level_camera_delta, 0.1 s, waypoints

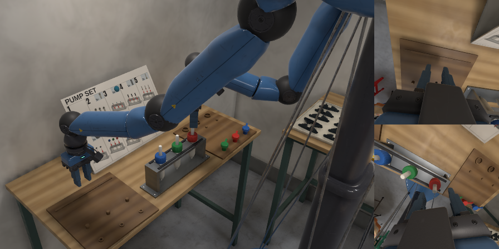R 42 715 1111, 0 100 -1, 3 1 100, 58. L -329 823 896, 0 100 0, 66 0 76, 30. Base. Camera 1710, 1 55 83, 100 -2 0

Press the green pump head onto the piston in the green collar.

R517500516500490500490 L500499500500500501500 B500500500
